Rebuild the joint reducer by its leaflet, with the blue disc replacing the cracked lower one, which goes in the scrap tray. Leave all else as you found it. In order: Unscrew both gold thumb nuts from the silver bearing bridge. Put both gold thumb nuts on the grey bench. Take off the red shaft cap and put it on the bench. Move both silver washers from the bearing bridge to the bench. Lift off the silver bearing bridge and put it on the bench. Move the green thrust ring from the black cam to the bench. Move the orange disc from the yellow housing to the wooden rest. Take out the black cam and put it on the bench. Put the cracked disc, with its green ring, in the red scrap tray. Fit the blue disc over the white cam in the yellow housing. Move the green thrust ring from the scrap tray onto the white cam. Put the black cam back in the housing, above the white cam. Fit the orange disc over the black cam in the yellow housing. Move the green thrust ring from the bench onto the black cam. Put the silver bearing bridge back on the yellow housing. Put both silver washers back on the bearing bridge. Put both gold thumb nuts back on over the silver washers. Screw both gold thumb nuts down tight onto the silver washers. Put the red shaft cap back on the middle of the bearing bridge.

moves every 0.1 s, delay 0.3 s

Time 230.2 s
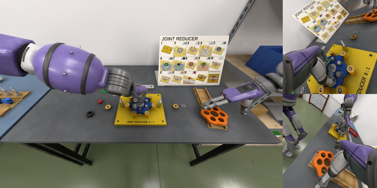C545 R593587311502600499400502509096t525475618i527643598m504633618r490535563e627533241 L500593326500600500451500413020t516476605i517427606m506455562r490457556e420514290 E500545

Li500504500
Lt501498500
Lt501498499i501504499
Lt501498500
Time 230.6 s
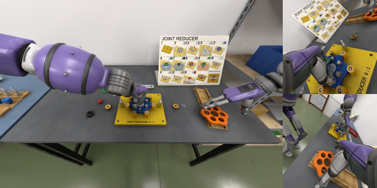C545 R593587311502600499400502509096t525475618i527643598m504633618r490535563e627533241 L500594326500600500451500413016t516473606i517429607m506455562r490457555e420514290 E500545

Lt500498500i500504499
Li500504499
Lt500499500i500505499
Lt500499500i501505499
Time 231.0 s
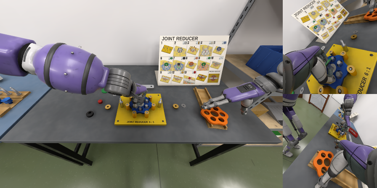C545 R593587311502600499400502509096t525475618i527643598m504633618r490535563e627533241 L500594326500600500451500413014t517471605i517430607m506455562r490457555e420514290 E500545

Lt500499500
hold
hold
hold
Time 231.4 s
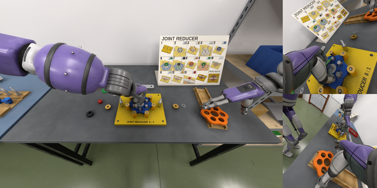C545 R593587311502600499400502509096t525475618i527643598m504633618r490535563e627533241 L500594326500600500451500413012t517470605i517431608m506455562r490457555e420514290 E500545

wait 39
Lt500503502i500501501m500500502r500501502
Lt499512506i499494504m500501505r500502506
Lt497518506i498488505m500503508r500501507
Lt497516505i498487505m500501506r500500507
Lt498509502i499491503m500500505r500501505
